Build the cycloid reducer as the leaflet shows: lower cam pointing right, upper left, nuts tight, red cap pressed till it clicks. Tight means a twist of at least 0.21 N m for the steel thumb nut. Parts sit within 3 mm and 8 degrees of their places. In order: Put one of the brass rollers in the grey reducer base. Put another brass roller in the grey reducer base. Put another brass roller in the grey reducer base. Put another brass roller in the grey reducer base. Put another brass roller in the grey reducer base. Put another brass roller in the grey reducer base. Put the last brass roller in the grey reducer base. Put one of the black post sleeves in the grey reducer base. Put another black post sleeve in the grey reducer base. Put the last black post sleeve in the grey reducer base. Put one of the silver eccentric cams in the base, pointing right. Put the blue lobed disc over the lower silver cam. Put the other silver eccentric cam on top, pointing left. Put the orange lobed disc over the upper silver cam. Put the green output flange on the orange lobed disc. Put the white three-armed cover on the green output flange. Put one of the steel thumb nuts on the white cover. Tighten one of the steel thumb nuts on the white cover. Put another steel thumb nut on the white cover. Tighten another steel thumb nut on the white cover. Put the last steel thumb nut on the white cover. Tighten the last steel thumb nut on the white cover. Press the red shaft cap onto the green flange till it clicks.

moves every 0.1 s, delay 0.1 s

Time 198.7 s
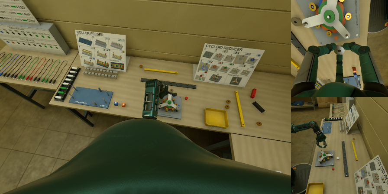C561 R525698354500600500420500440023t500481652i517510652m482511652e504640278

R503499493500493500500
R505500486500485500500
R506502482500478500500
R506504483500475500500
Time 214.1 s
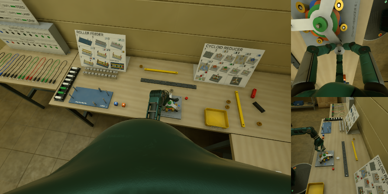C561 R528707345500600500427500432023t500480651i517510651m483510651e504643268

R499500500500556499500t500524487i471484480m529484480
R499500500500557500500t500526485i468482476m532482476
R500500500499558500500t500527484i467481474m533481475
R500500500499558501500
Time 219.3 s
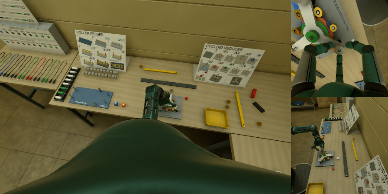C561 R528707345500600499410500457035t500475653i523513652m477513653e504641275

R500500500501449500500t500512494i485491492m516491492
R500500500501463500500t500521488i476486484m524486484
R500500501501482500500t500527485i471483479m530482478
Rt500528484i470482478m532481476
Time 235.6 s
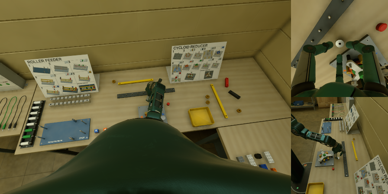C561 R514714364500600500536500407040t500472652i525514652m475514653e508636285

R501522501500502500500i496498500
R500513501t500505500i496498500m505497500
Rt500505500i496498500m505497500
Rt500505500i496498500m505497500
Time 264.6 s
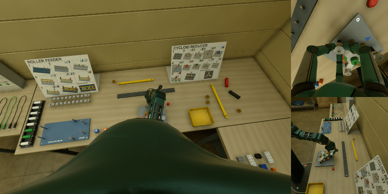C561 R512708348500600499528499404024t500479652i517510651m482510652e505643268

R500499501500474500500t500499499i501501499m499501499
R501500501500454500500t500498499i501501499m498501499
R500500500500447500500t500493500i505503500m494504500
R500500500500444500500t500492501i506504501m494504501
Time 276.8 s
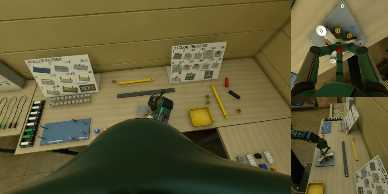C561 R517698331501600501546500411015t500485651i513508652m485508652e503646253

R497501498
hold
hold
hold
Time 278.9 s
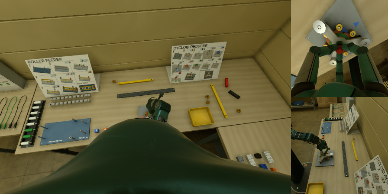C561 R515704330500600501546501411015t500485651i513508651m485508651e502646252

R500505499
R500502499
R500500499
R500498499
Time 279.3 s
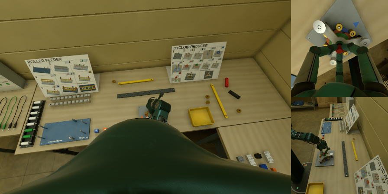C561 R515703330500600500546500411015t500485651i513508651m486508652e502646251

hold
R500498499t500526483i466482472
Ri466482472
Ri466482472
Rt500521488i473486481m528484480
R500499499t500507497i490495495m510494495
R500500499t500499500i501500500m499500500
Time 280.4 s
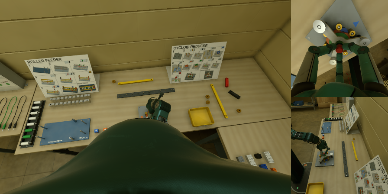C561 R515703329500600500546500411021t500481652i516509652m484509652e502646251

Rt500497499m497502500
Ri502501500
R500498500t500499501i502501501
R500490500t500499501i502501501m499501501
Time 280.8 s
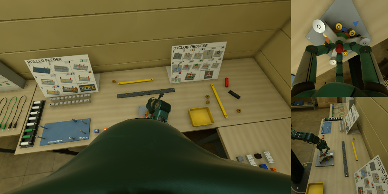C561 R515703329500600500546500411027t500478651i518511651m481511652e502646251

R500480500t500498501
R500470500
R500465500t500496500i503502500m497502500
R500463500t500491500i508505500m492504500
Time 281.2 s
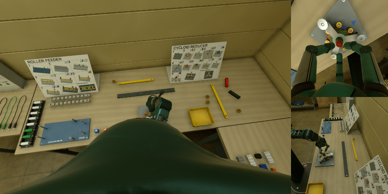C561 R515694329500600500546500411030t500476652i520511652m480512652e502646251

R500464500t500487500i512507500m488507500
R500472501t500489500i511506500m490506500
R500482501
R500491500
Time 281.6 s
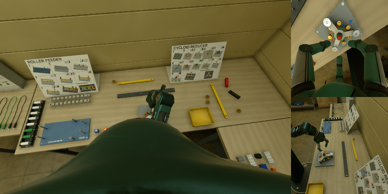C561 R515680329500600500546500411057t500463652i532518652m469518652e503645254

R500495500
hold
R500499500
hold
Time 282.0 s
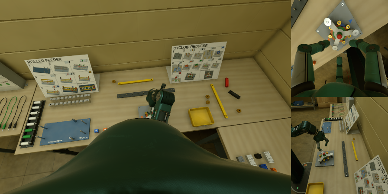C561 R515678329500600500546500411060t500462652i533519652m467519652e504645256

hold
hold
hold
hold
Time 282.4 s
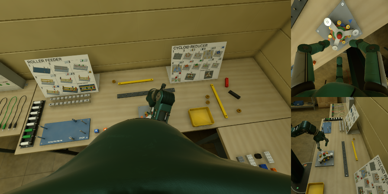C561 R515678329500600500546500411060t500462652i533519652m467519652e504645255

hold
hold
hold
hold
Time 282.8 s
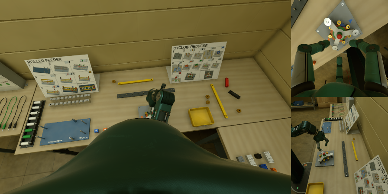C561 R515678329500600500546500411060t500462652i533519652m467519652e504645256

done
